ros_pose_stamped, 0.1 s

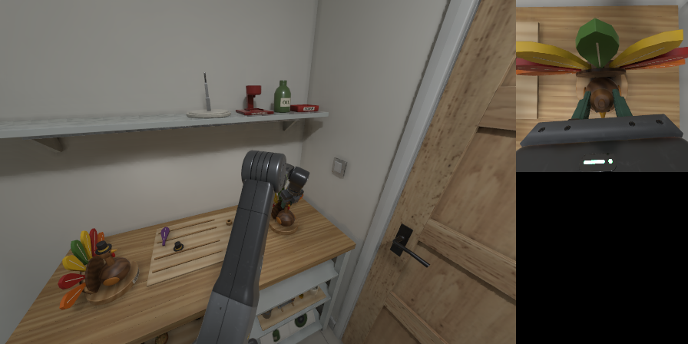R 576 -469 1014, 38 1 -92, 9 -100 3, 38. Base. Camera -83 -37 1569, 84 -34 -42, -37 -93 0
pose: {position: {x: 0.5761, y: -0.4692, z: 1.0136}, orientation: {x: 0.980, y: 0.047, z: 0.196, w: 0.005}}
gripper: {position: 0.0383}
base: {forward: 0.0000, left: 0.0000, turn_left: 0.000}

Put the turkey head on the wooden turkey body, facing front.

pose: {position: {x: 0.5756, y: -0.4686, z: 1.0115}, orientation: {x: 0.980, y: 0.046, z: 0.192, w: 0.003}}
gripper: {position: 0.0563}
base: {forward: 0.0002, left: 0.0002, turn_left: 0.000}
